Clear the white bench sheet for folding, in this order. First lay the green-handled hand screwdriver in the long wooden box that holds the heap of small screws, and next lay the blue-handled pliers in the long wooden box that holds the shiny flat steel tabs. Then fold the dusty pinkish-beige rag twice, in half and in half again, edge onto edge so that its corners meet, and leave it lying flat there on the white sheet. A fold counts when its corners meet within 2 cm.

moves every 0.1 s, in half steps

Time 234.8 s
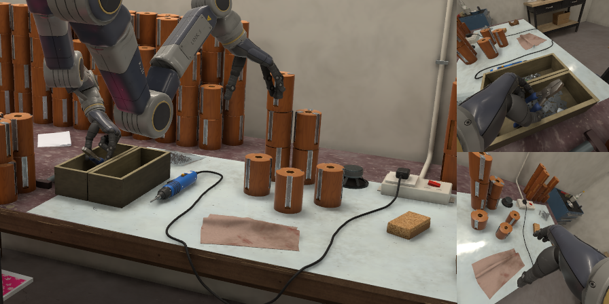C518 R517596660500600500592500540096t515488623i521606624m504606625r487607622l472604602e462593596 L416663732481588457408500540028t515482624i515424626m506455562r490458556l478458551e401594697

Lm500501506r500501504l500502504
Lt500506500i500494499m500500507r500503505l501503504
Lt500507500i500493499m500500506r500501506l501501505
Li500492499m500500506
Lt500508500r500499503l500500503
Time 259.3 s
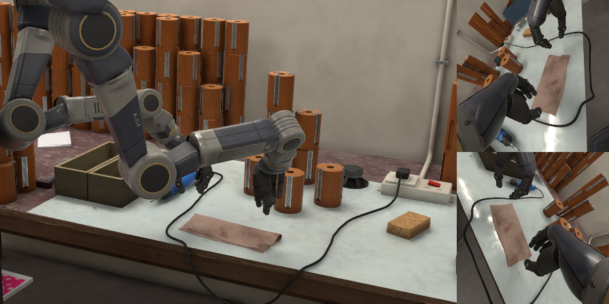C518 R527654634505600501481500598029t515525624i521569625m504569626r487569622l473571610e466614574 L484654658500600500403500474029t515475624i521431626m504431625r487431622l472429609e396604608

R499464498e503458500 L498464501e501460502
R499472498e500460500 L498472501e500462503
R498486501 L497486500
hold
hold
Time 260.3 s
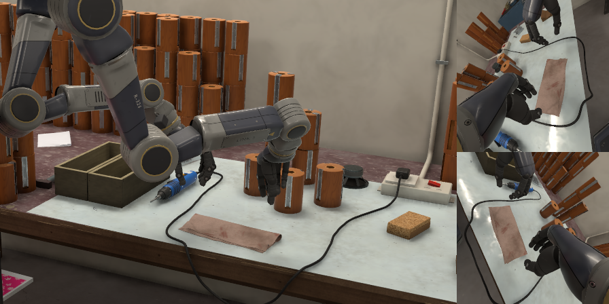C518 R530647631505600501481500598029t515525624i521569625m504569626r487569622l473571610e467607574 L485650658500600500401500486034t515478624i521428626m504428625r487428622l472426609e396600612

R538490468 L508526507499542498500
R540488464 L509528508500546500500
R542488463 L510528507500546500500e501534587
R541490461 L510530507499546498500
R541490461 L509534505499544498500
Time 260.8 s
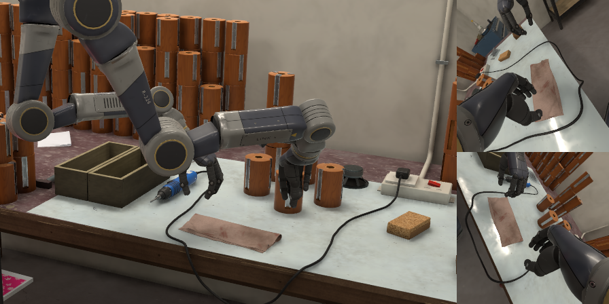C518 R541645621505600501481499598029t515525624i521569625m504569626r487569622l473571610e475603573 L488659660500600500404500529037t515480624i521427626m504427625r487426622l472424609e395610636

R539490465 L508544507500542500500
R534490469 L505552506500536500500
R525492476 L502548506499522498500
R517494482 L501538502499508498500
R507496490 L499520498
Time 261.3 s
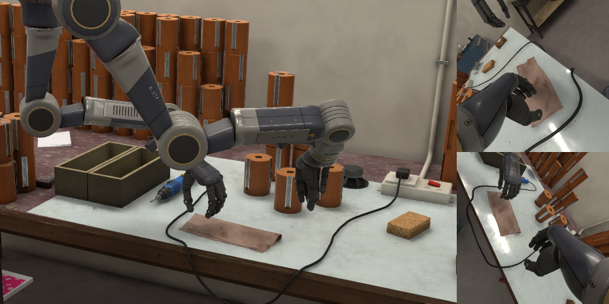C518 R549643614505600501481500598029t515525624i521569625m504569626r487569622l473571610e481599572 L490671662500600500413500550038t515480624i521427626m504427625r487426622l472424609e395613658

hold
hold
hold
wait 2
L497514500
L497530500
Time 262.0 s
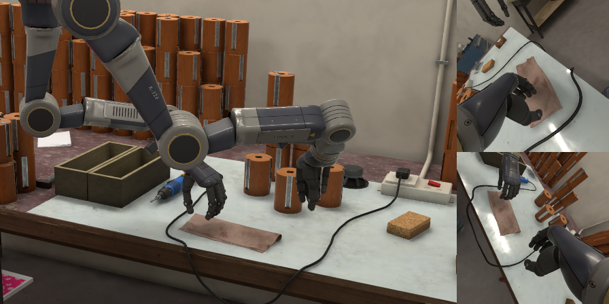C518 R549643614505600501481500598029t515525624i521569625m504569626r487569622l473571610e482599572 L490671661500600500413500550038t515480624i521427626m504427625r487426622l472424609e395613658

L497534500
L499528498
L499516498
hold
Li500499500
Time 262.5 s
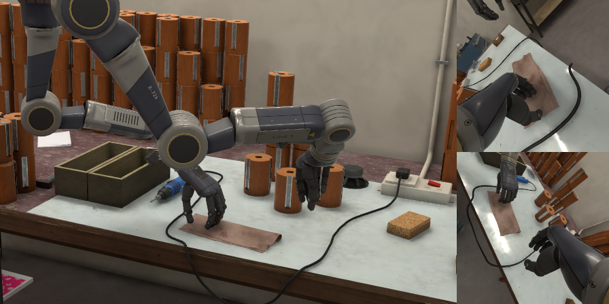C518 R549643614505600501481500598029t515525624i521569625m504569626r487569622l473571610e481599572 L490678661500600500413500550037t515480624i521427626m504427625r487426622l472424609e395612660

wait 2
Lm500499500
hold
Li500499500
Lt500495500i500505500m500504500r500506500l500505500
L499506498
L500506497m500505500r500506500l500505500
L502506496t500496500i500505500m500505500r500506500l500505500
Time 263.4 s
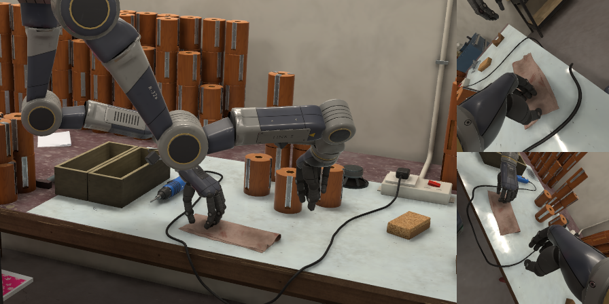C518 R549643614505600501481500598029t515525624i521569625m504569626r487569622l473571610e482599572 L490678661500600500413500550030t515476624i521432625m504431625r487432622l472429609e395612661

L502506496i500505500m500504500r500506500l500505500
L500506497t500496500i500505500m500504500r500506500l500505500
L500506497t500496500i500505500m500504500r501506500l500505500
L501506494t500496500i500505500m500504500r500506500l500505500
L501506494t501496500i500505500m500504500r500506500l500505500
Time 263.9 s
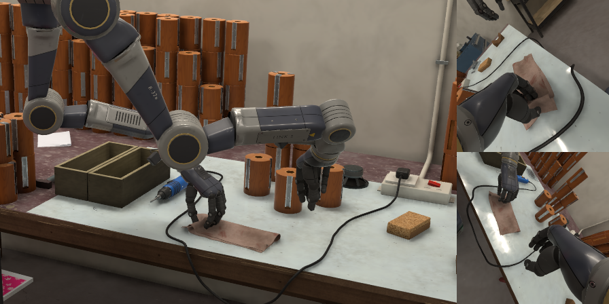C518 R549643614505600501481500598029t515525624i521569625m504569626r487569622l473571610e482599572 L492678661500600500413500550020t514473624i521438625m504437625r487440622l472436609e396612663

L500506497t501496500i500505500m500504500r500506499l500505500
L500506497t501496500i500505500m500504500r500506499l500505500
L502506496t500496500i500505500m500504500r500506500l500505500
L502506496t500496500i500505500m500504500r500505500l500505500
L499506496t500496500i500505500m500504500r500505500l501505500
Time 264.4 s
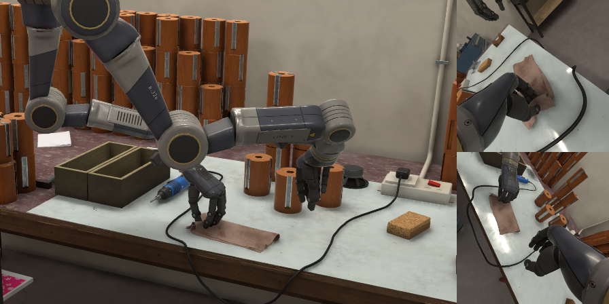C518 R549643614505600501481500598029t515525624i521569625m504569626r487569622l473571610e482599572 L493678660500600500413500550007t515467624i521447625m504444625r487450622l472444609e397612665

L499506496t500496500i500505499m500504500l501505500
L501506494t501495500i500505499m500504500l501505500
L502506496t501495500m500504500l500504500
L502506496t501499500m500504500
Lm500505500
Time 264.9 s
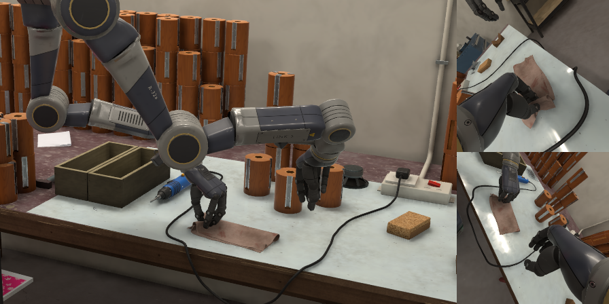C518 R549643614505600501481500598029t515525624i521569625m504569626r487569622l473571610e482599572 L494677659500600500413500550000t514465625i521451625m504449625r487453622l472451609e398612667

Lt501495499i500502499m500500499
Lt501490498i500504499m500500499
Lt502488497
L496498498
L496482498i499505498
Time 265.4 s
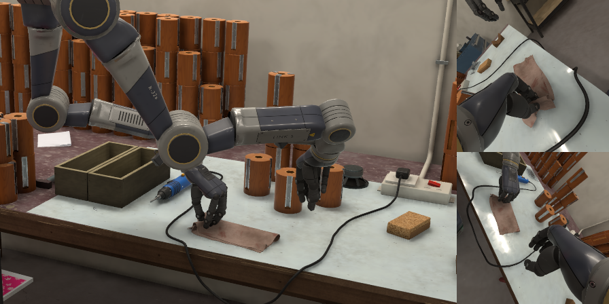C518 R549643614505600501481500598029t515525624i521569625m504569626r487569622l473571610e482599572 L494677659500600500413500550000t515463624i522450625m504449625r487453622l472451609e398612667

L499466498
L499458498e497498502
L497458500e496498505
L497462500
L499474498
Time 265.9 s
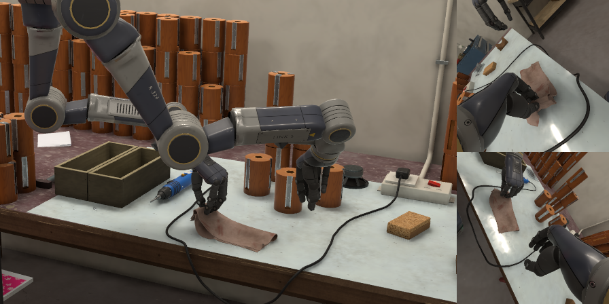C518 R549643614505600501481500598029t515525624i521569625m504569626r487569622l473571610e481599572 L494667659500600500413500550000t514462624i522450626m504449625r487453622l472451609e397612665

hold
L497498500
hold
L497498500
hold
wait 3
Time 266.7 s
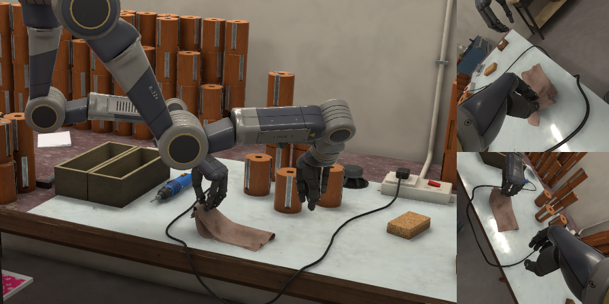C518 R549643614505600501481500598029t515525624i521569625m504569626r487569622l473571610e481599572 L494666659500600500413500550000t514462624i522450626m504449625r487453622l472451609e397612665

L502478496
L508456494
L510444493
L508440494
L506438495
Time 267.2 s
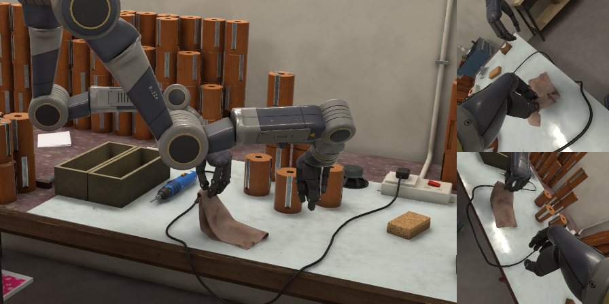C518 R549643614505600501481500598029t515525624i521569625m504569626r487569622l473571610e481599572 L496657658500600500413500550000t514462624i522450626m504449625r487453622l472451609e398611669

L503436498
L498438501
L495440504
L490440507e510490533
L488442507
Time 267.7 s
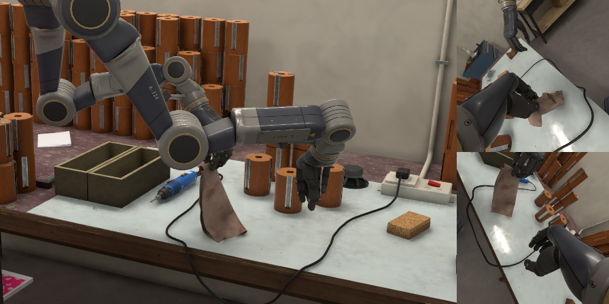C518 R549643614505600501481500598029t515525624i521569625m504569626r487569622l473571610e481599572 L496638658500600500413500550000t514462624i522450626m504449625r487453622l472451609e401609676

L486444511
L486446511
L486454508
L488464507
L494478505
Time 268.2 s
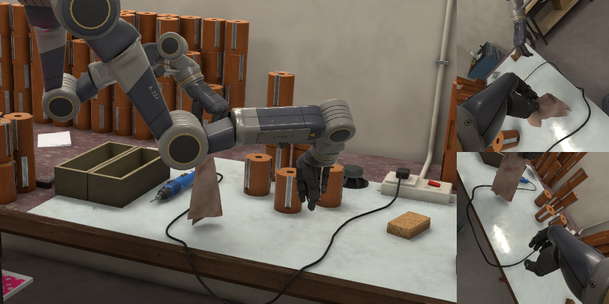C518 R549643614505600501481500598029t515525624i521569625m504569626r487569622l473571610e481599572 L493625661500600500413500550000t514462624i522450626m504449625r487453622l472451609e403608681

L497492502
hold
hold
hold
hold
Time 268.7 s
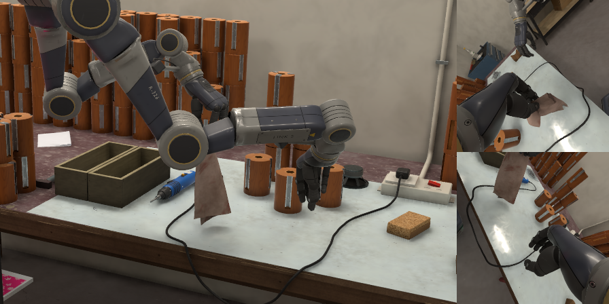C518 R549643614505600501481500598029t515525624i521569625m504569626r487569622l473571610e481599572 L493624661500600500413500550000t514462624i522450626m504449625r487453622l472451609e403607682

hold
hold
hold
hold
hold
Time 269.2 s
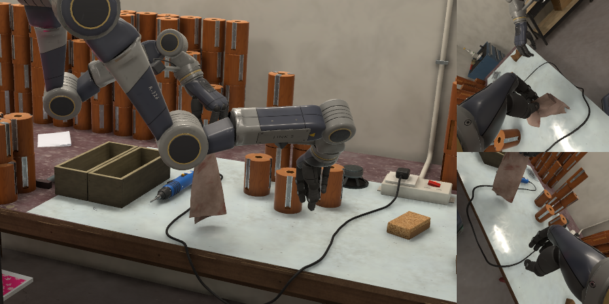C518 R549643614505600501481500598029t515525624i521569625m504569626r487569622l473571610e481599572 L493624661500600500413500550000t514462624i522450626m504449625r487453622l472451609e403607682

hold
hold
hold
hold
hold
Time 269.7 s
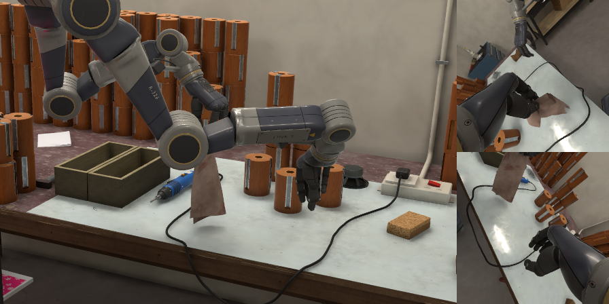C518 R549643614505600501481500598029t515525624i521569625m504569626r487569622l473571610e481599572 L493624661500600500413500550000t514462624i522450626m504449625r487453622l472451609e403607682

hold
hold
hold
hold
hold
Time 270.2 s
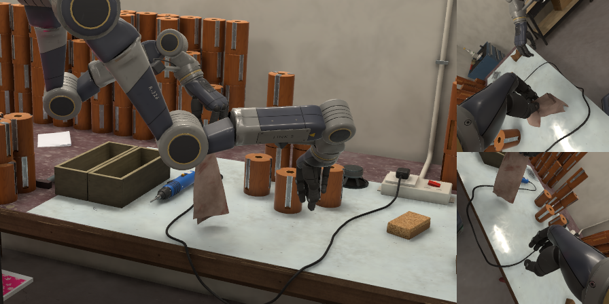C518 R549643614505600501481500598029t515525624i521569625m504569626r487569622l473571610e481599572 L493624661500600500413500550000t514462624i522450626m504449625r487453622l472451609e403607682

hold
L500500497500486500500
L502500496500472500500
L504498495500466500500
L504498495500462500500
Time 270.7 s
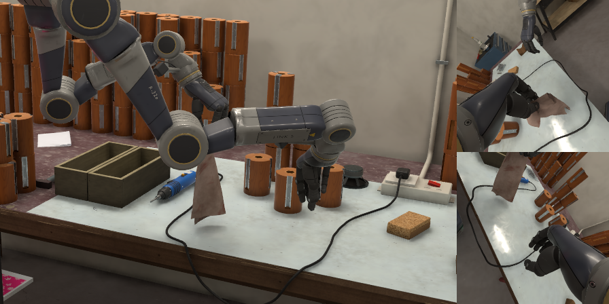C518 R549643614505600501481500598029t515525624i521569625m504569626r487569622l473571610e481599572 L493624661500600500406500534000t514462624i522450626m504449625r487453622l472451609e402609678

L504498495502460499500
L506502495502462499500
L513512490500470500500
L520524487500480500500
L528532484
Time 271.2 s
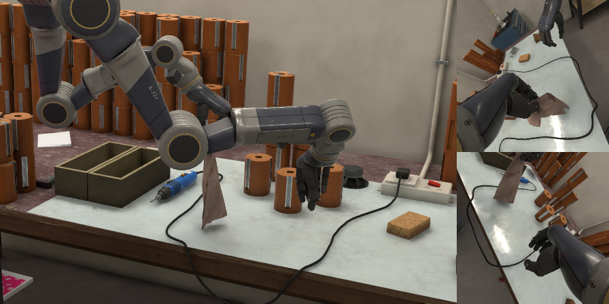C518 R549643614505600501481500598029t515525624i521569625m504569626r487569622l473571610e481599572 L496626659500600500400500505000t514462624i522450626m504449625r487453622l472451609e403610672

L529536482
L529536482
L528536481e522494519
L529536482
L531538481500506500500
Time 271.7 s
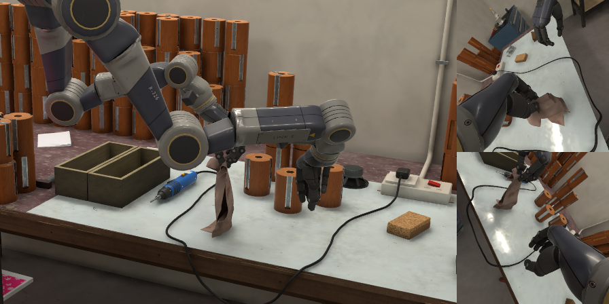C518 R549643614505600501481500598029t515525624i521569625m504569626r487569622l473571610e481599572 L506637654500600500400500504000t514462624i522450626m504449625r487453622l472451609e408609676

L533536480500514500500
L534536479499520498500
L534536479500524497500
L534536479500526497500
L534536479499526498500
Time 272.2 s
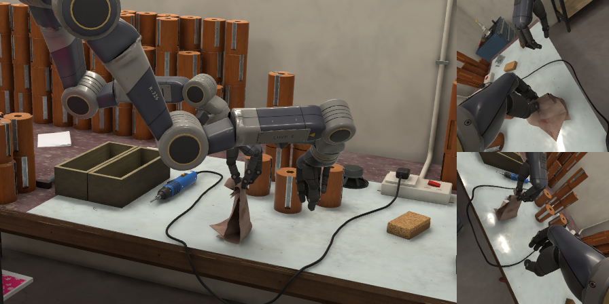C518 R549643614505600501481500598029t515525624i521569625m504569626r487569622l473571610e481599572 L516648648500600501403500523000t514462624i522450626m504449625r487453622l472451609e418605682

L534536479499526498500
L534536479500526500500
L534536479500526500500
L531532481499524498500
L525524483499520498500t501493498
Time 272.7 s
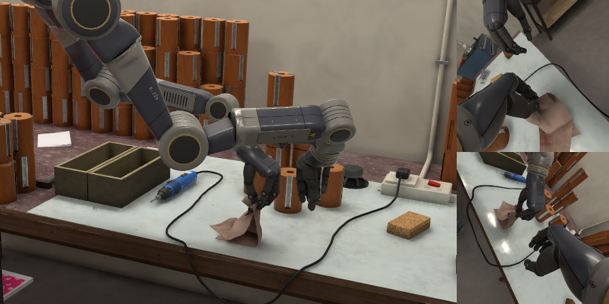C518 R549643614505600501481500598029t515525624i521569625m504569626r487569622l473571610e481599572 L525658642499600500411499545000t514462624i522450626m504449625r487453622l472451609e431599684

L513512490499512498500
hold
hold
hold
hold
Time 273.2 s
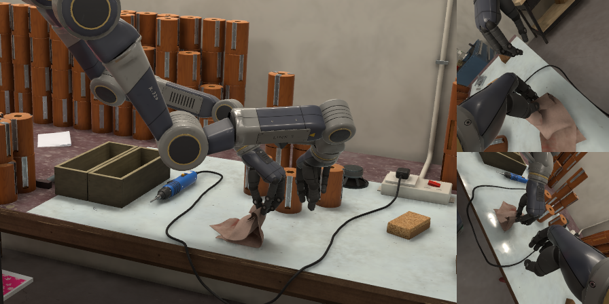C518 R549643614505600501481500598029t515525624i521569625m504569626r487569622l473571610e481600572 L527660641500600500413500550000t514462624i522450626m504449625r487453622l472451609e434598684

hold
R510498487 L500480500
R522498476 L502460499e510488513
R529498465 L503446498
R529500462 L503442498
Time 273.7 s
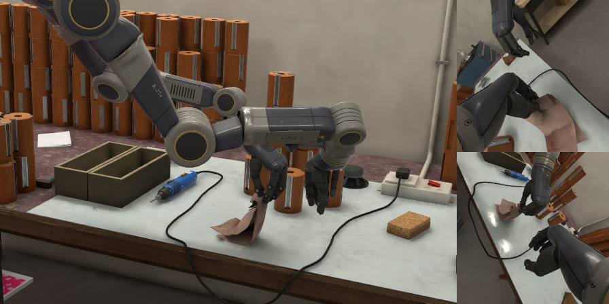C518 R554643608505600501481500598029t515525624i521569625m504569626r487569622l473571610e485597571 L528651641500600500413500550000t514462624i522450626m504449625r487453622l472451609e435596686

R526498468 L505440496
R520498477 L505442496
R510498487 L508442497
L510444497
L512448493
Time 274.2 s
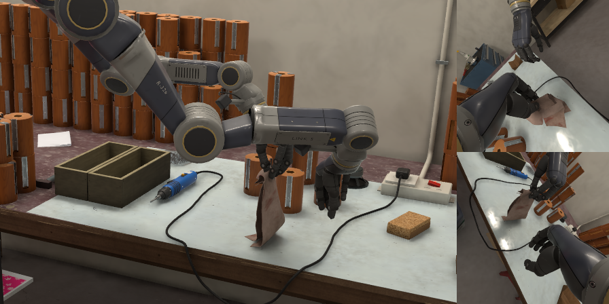C518 R558643604505600501481500598029t515525624i521569625m504569626r487569622l473571610e489594569 L531636640500600500413500550000t514462624i522450626m504449625r487453622l472451609e439592688

L512448493
L516448495e530470507
L516452495
L514458495
L511466494
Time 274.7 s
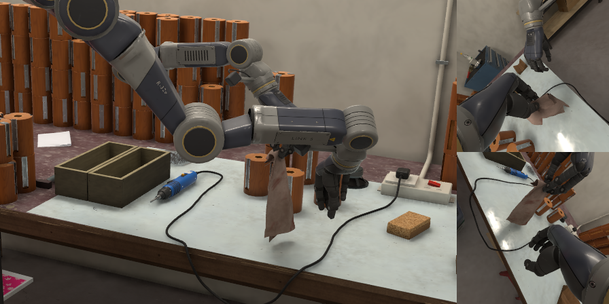C518 R558643604505600501481500598029t515525624i521569625m504569626r487569622l473571610e489594569 L535624639500600500413500550000t514462624i522450626m504449625r487453622l472451609e446586689

L505480496
hold
hold
hold
hold
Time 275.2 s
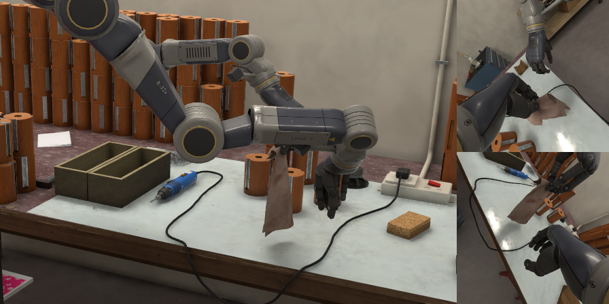C518 R558643604505600501481500598029t515525624i521569625m504569626r487569622l473571610e489594569 L536622638500600500413500550000t514462624i522450626m504449625r487453622l472451609e447584689

L498498501
hold
hold
hold
hold
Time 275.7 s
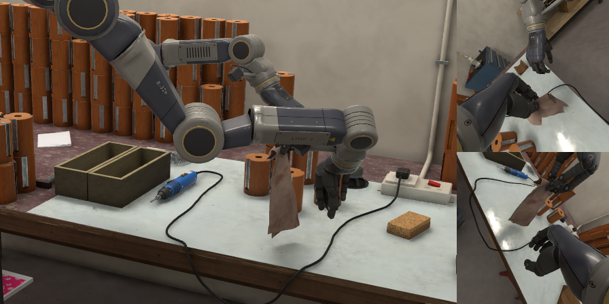C518 R558643604505600501481500598029t515525624i521569625m504569626r487569622l473571610e489594569 L536622638500600500413500550000t514462624i522450626m504449625r487453622l472451609e447584689

hold
hold
hold
hold
hold
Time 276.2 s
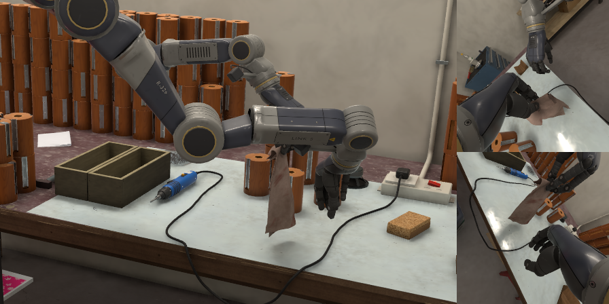C518 R558643604505600501481500598029t515525624i521569625m504569626r487569622l473571610e489594569 L536622638500600500413500550000t514462624i522450626m504449625r487453622l472451609e447584689

hold
hold
hold
hold
hold
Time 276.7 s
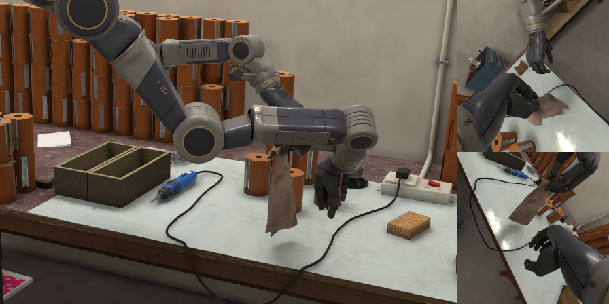C518 R558643604505600501481500598029t515525624i521569625m504569626r487569622l473571610e489594569 L536622638500600500413500550000t514462624i522450626m504449625r487453622l472451609e447584689

hold
hold
hold
hold
hold
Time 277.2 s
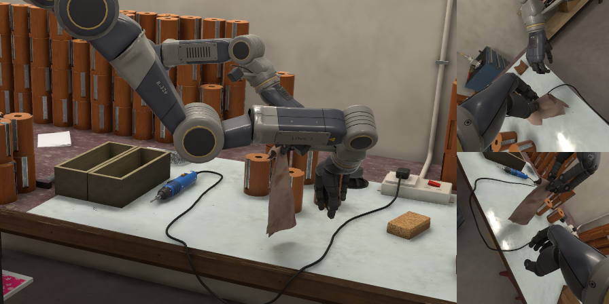C518 R558643604505600501481500598029t515525624i521569625m504569626r487569622l473571610e489594569 L536622638500600500413500550000t514462624i522450626m504449625r487453622l472451609e447584689

hold
hold
hold
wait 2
L490516507
L482532516
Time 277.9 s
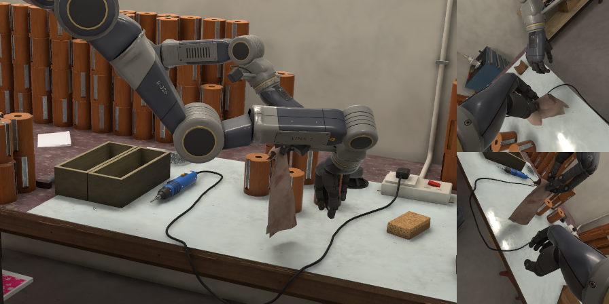C518 R558643604505600501481500598029t515525624i521569625m504569626r487569622l473571610e489594569 L536623639500600500413500550000t514462624i522450626m504449625r487453622l472451609e446585689

L477540523500502500500
L477540525500504500500
L475542527500508500500
L473542531500512500500
L472542532500514500500
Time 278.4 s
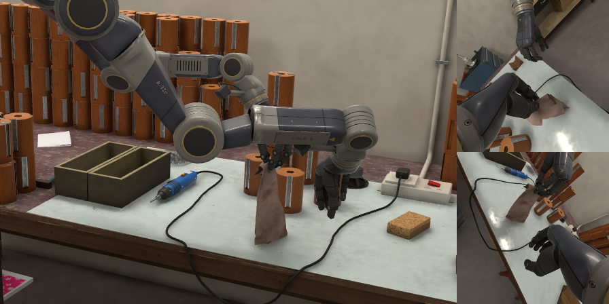C518 R558643604505600501481500598029t515525624i521569625m504569626r487569622l473571610e489594569 L530635646500600500416500555000t514462624i522450626m504449625r487453622l472451609e437591691

L470542530500516500500e473510511
L470542533500516500500
L470542533500514500500
L472542532500514500500
L470540530500514500500
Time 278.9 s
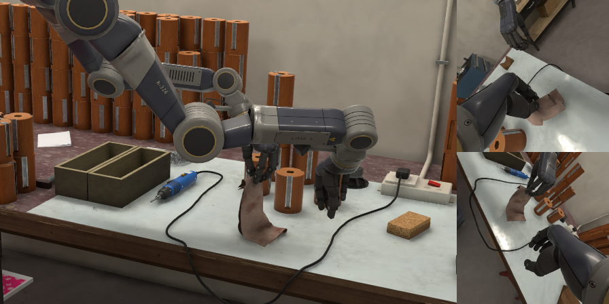C518 R558643604505600501481500598029t515525624i521569625m504569626r487569622l473571610e489594569 L522647655500600500425500566000t514462624i522450626m504449625r487453622l472451609e429595693

L472540532500512500500
L470542533500508500500
L470542533501506502500
L470542530501506502500
L472540532500508500500
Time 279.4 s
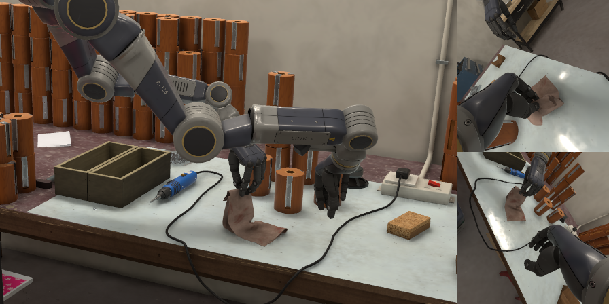C518 R558643604505600501481500598029t515525624i521569625m504569626r487569622l473571610e489594569 L515657663500600500431500572000t514462624i522450626m504449625r487453622l472451609e423598692

L472540532500508500500
L470540533500506500500
L470540530500504500500e487502503
L474538528500504500500
L477534525500504500500
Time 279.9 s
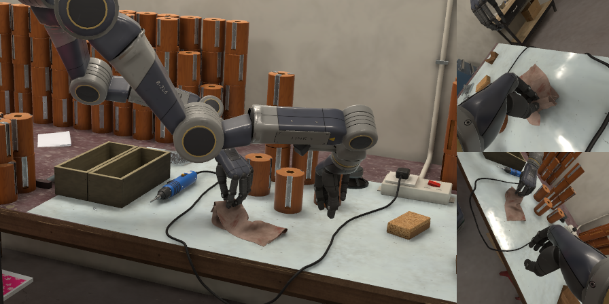C518 R558643604505600501481500598029t515525624i521569625m504569626r487569622l473571610e489594569 L507670673500600500435500576000t514462624i522450626m504449625r487453622l472451609e418600692

L479530521
L482528519
L485524517
L485520514
L490512507
